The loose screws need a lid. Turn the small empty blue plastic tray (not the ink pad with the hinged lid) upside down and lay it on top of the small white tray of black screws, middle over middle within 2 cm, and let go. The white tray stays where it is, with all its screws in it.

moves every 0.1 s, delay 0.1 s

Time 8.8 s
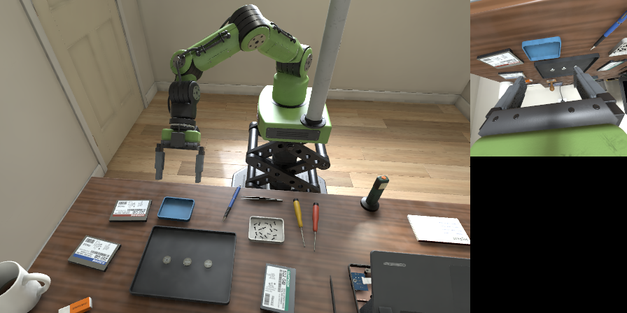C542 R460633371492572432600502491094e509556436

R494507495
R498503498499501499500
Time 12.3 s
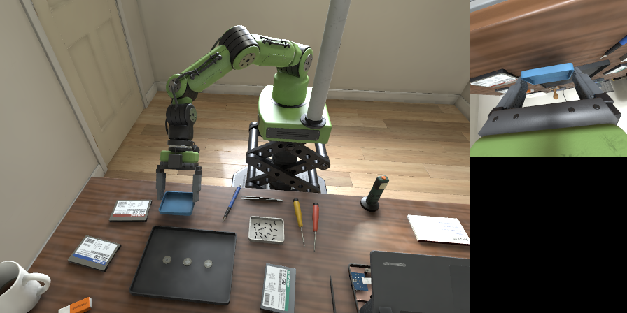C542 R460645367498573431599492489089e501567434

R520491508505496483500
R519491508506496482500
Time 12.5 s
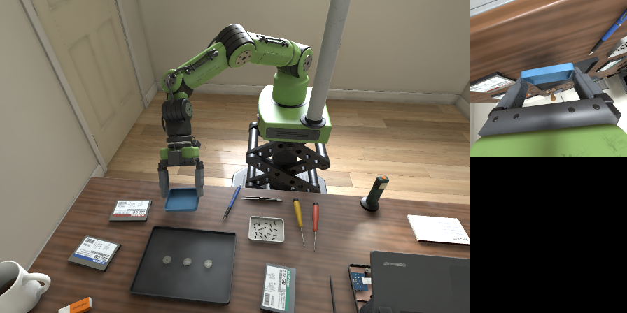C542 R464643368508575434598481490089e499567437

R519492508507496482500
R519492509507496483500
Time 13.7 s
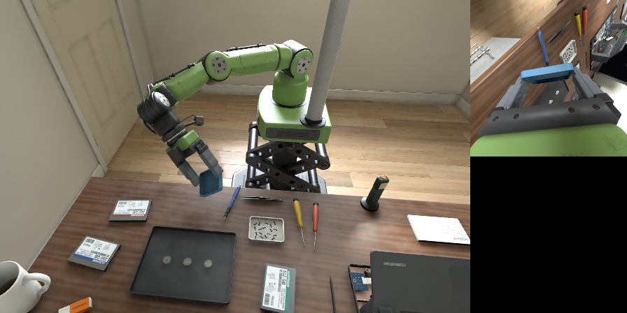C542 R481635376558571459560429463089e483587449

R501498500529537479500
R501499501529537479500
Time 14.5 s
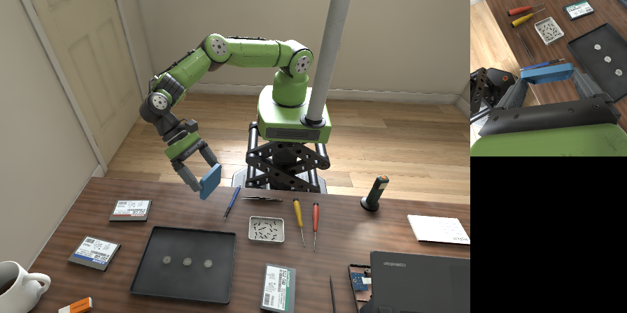C542 R481635376557571459447493415089e483578453

hold
hold
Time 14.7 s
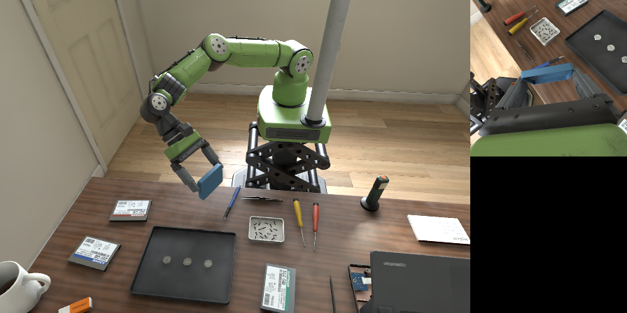C542 R481635376557571458441500419089e483578453

R501504501
R501511501
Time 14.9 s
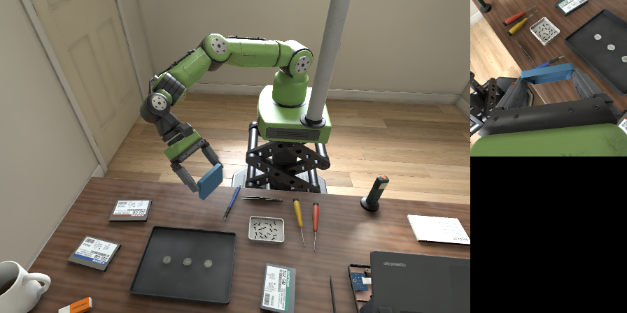C542 R481635376557571459441500419089e483578453

R501518501
R501521500
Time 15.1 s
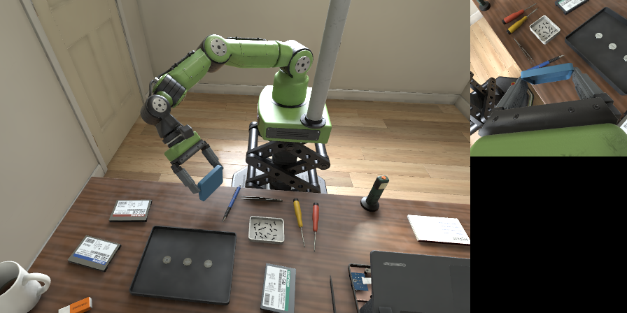C542 R481637376557571459442500419089e483579452

R501517501
R501509501500500500514
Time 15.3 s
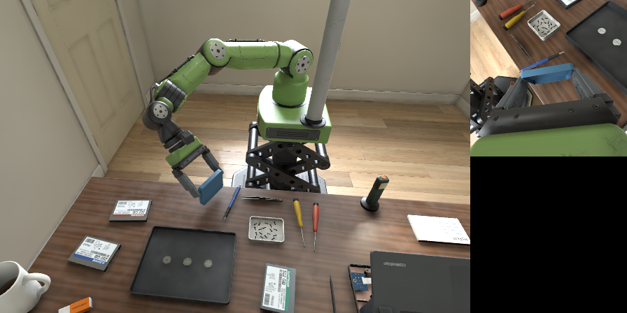C542 R481642376558571459442500419089e482582452

hold
hold
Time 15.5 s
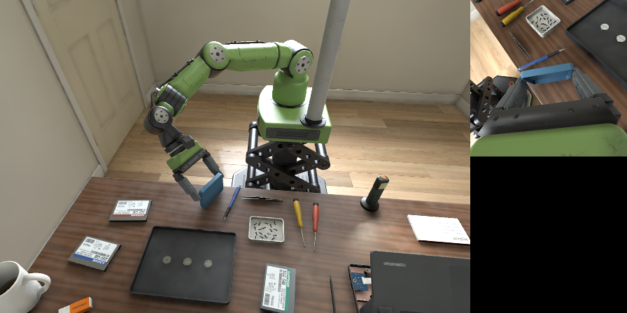C542 R481645376558571459442500419089e482583452

hold
hold
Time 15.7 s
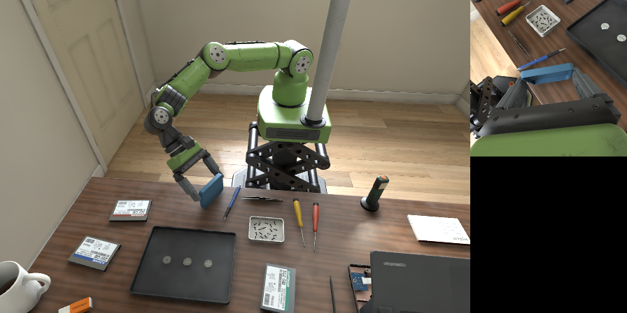C542 R481645376558570459442500419089e482583452

R501499501
R501498501
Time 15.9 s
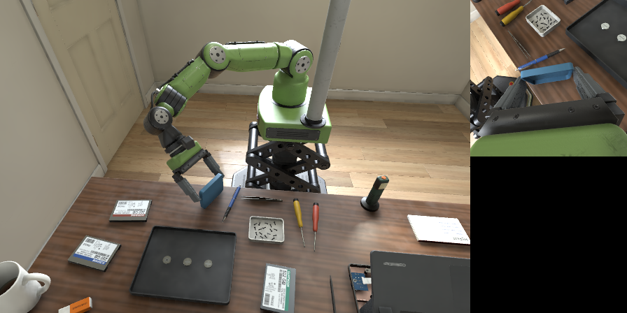C542 R481645376558571459442500419094e482583452

R501493501
R501486501
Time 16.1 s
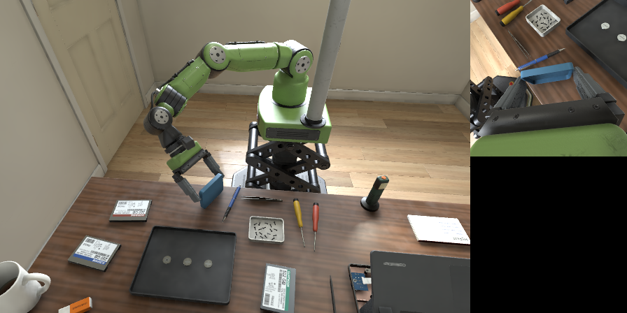C542 R481645376558571459442500419094e482583452

R501478501500500501500
R501472500501500503500
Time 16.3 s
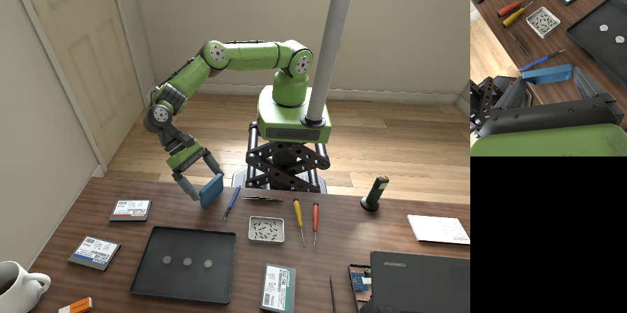C542 R481642376558571459441500419094e482582452

R502475500504500506500
R503483500507500509500
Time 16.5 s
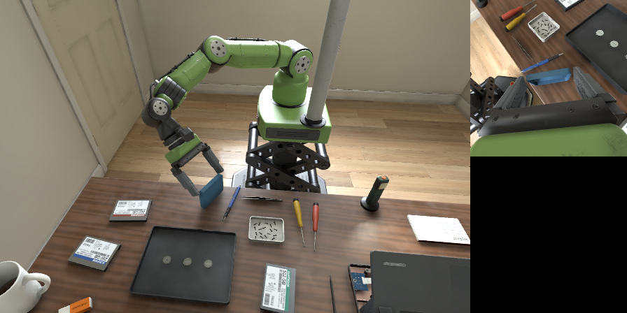C542 R481637376556572459441500419094e483578452

R503492500509500512500
R503498500510500514500
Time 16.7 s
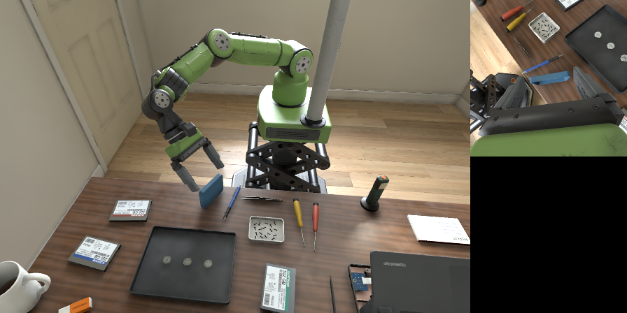C542 R481634375552577463441500419094e486573451

R503501500511500515500
R502501500511500516500
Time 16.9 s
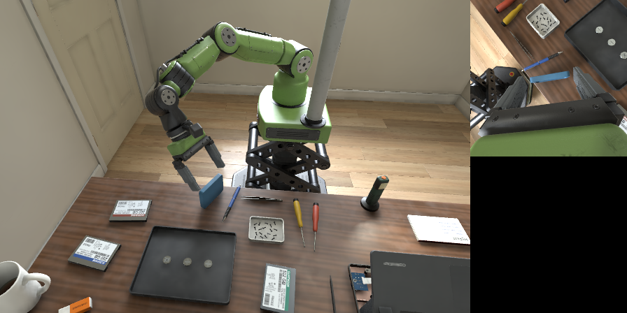C542 R482633375544584468441500419094e490568447

R502500500511500516500
R502500500511500515500
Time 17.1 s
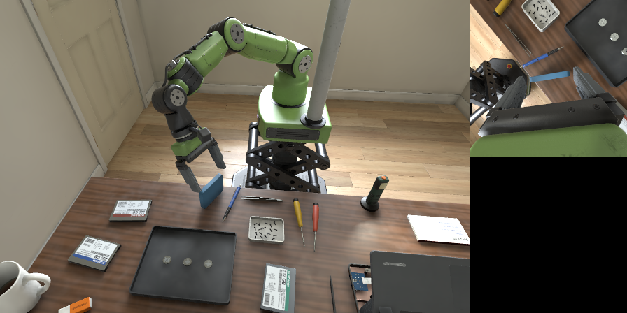C542 R482634375534591475441500419094e495563443

R502500500511500515500
R502500500511500515500
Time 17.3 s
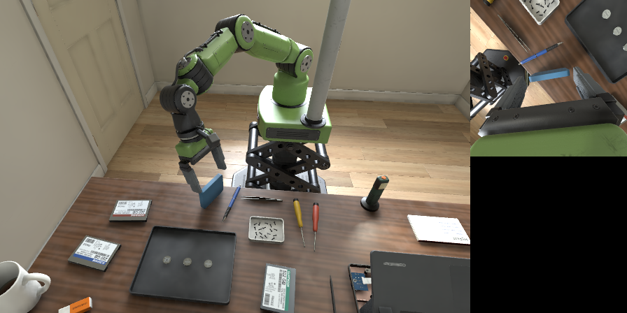C542 R482634375524596483441500419094e501561439

R502500500511500516500
R502500501512500516500
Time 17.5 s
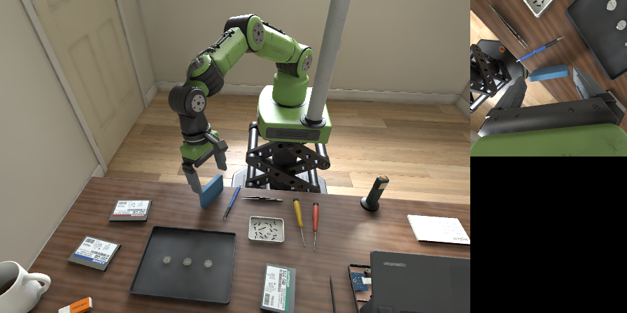C542 R482635375514599490441500419094e507559434

R502499501512500515500
R502498500511500515500
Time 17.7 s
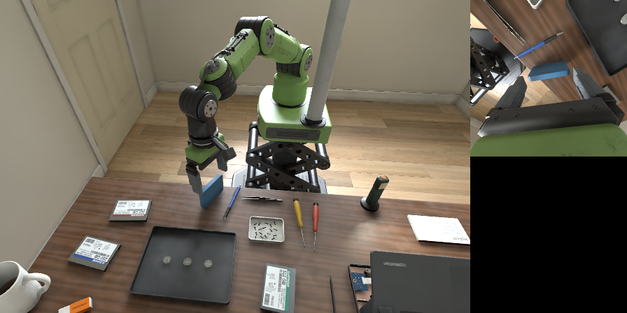C542 R482635375502600498441500419094e514559429

R502498500511500516500
R502498500511500516500
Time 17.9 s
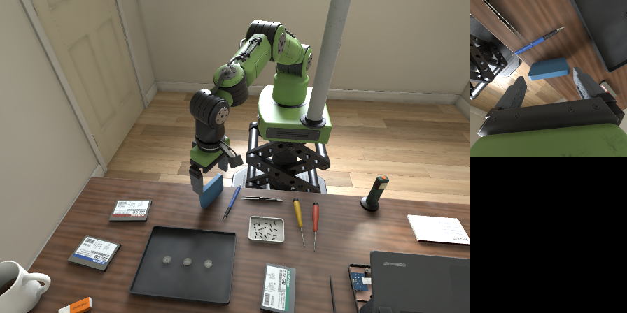C542 R482635375492599506441500419094e520561425

R502498501512500515500
R502497501512499515500
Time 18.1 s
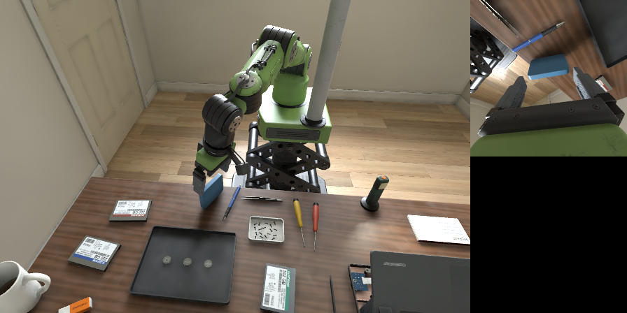C542 R483634374480597514441500419094e527563420

R502497500511499515500
R502497500509500514500
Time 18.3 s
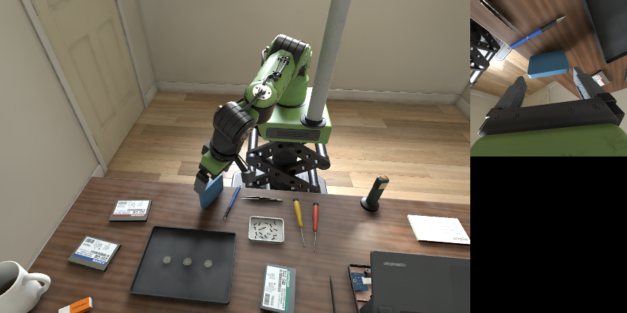C542 R483634374470593522441501419094e532568416

R502498501507500510500
R502499501504500506500
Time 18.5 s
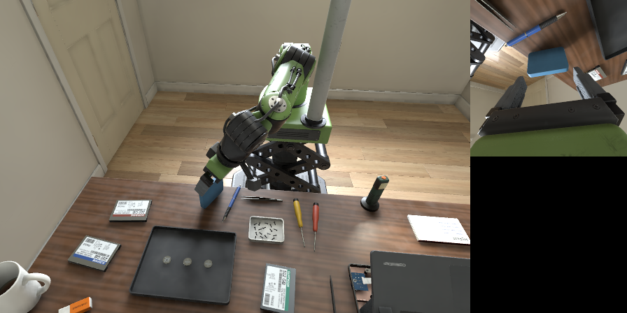C542 R483633374461588528441500419094e537573413

R501499501502500503500
Re500503499
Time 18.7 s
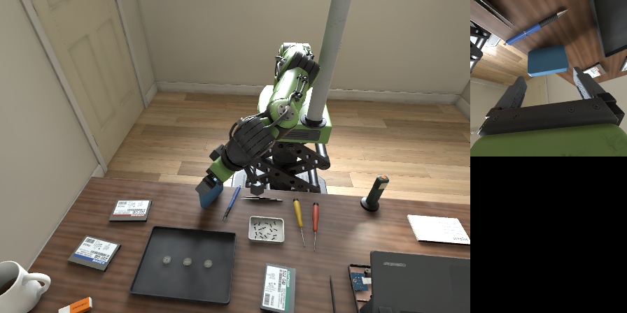C542 R483633374457585531442500419094e539576412

R500499502
hold
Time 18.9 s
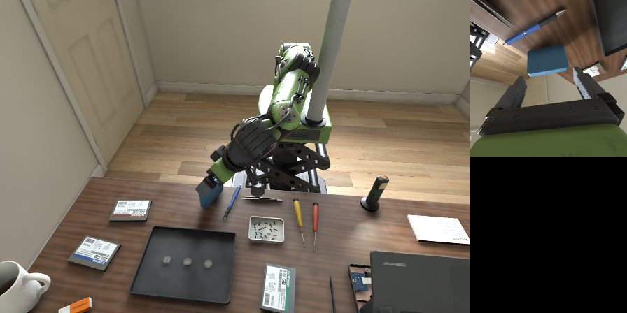C542 R483633374456584532441500419094e539576412

hold
hold
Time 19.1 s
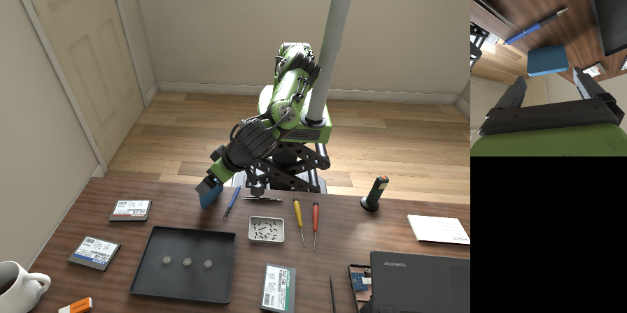C542 R483633374456584532441500419094e539576412

R501502502
R501508502
R501516501
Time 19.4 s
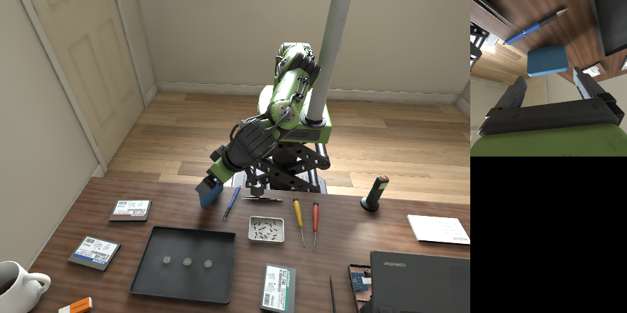C542 R483634374456584532441500419094e539576412

R501522501
R500520502
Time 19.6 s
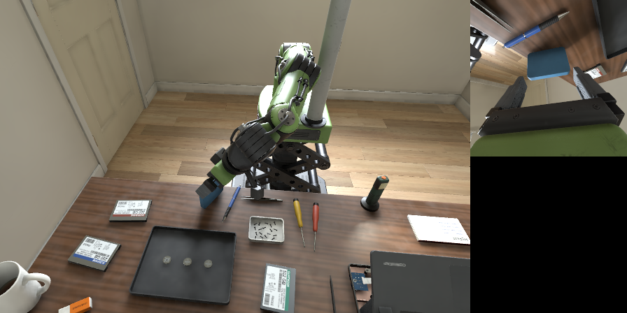C542 R483637374456584532441500419094e539577412

R500513502
R501506501500500500500
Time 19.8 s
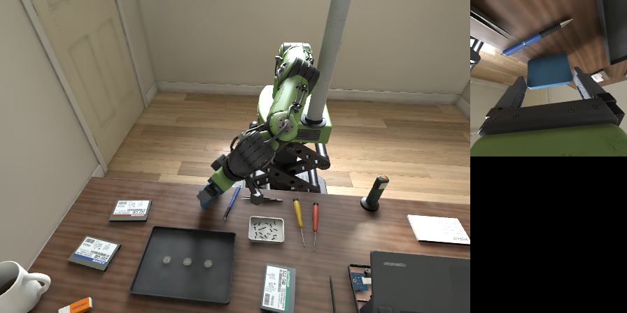C542 R483642374456584532441500419094e539579411

R501501501
hold
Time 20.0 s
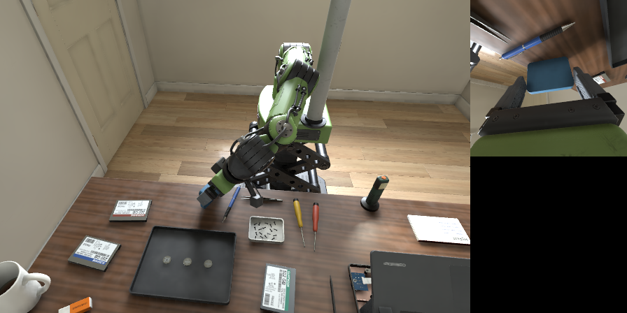C542 R483643374456584532441500419094e539580411

R500498501500500500487
hold
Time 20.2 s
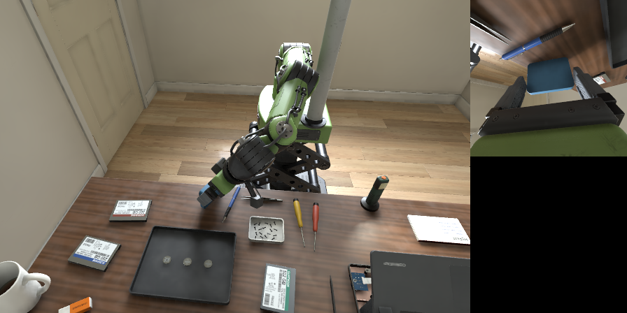C542 R483643374456584532441500419094e539580411

hold
hold
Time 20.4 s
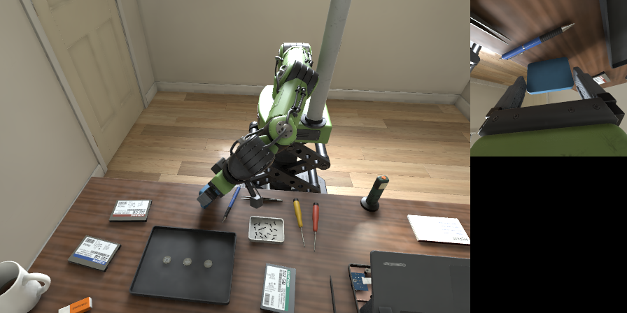C542 R483643374456584532441500419094e539581411

hold
hold
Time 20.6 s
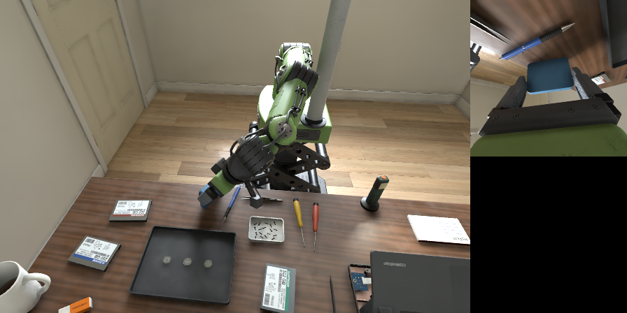C542 R483643374456584532441500419089e539581411

R501497502
R501490502498503502500
R501483501497505503500
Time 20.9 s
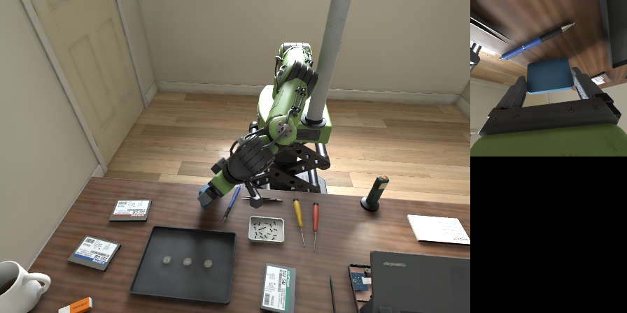C542 R483643374456584532441501419089e539580411

R501479501496507503500
R501480501495509503500
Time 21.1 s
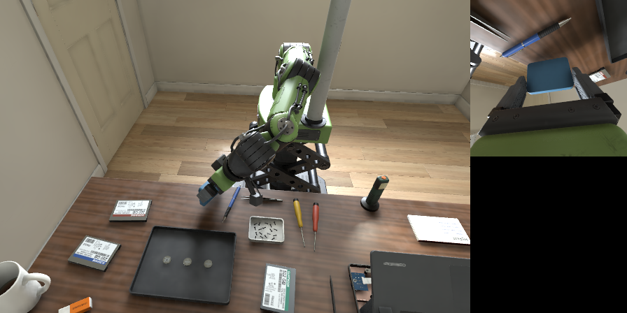C542 R483640374456584532438497421089e540579411

R500486501490520507500
R500494502484532512500
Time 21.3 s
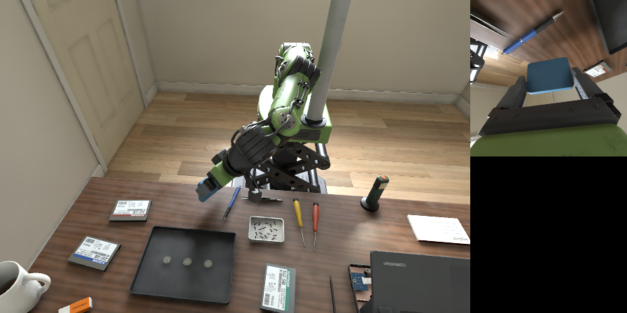C542 R483636374456584532434493425089e540577412

R501499502481538515500
R501499501481536514500e500512497
